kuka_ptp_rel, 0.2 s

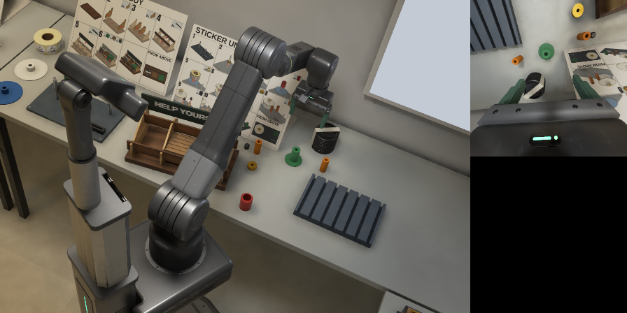R joints -19 52 64 0 65 -5, 656 143 175, -1 0 -100, -41 91 1, 98. Torso joints 473. Base. Camera -449 -678 1507, 46 46 -76, 79 -60 11

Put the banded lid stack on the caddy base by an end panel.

PTP_REL {A1 2.04, A2 5.71, A3 -8.98, A4 -0.09, A5 3.34, A6 0.22}
GRIP(100.8)
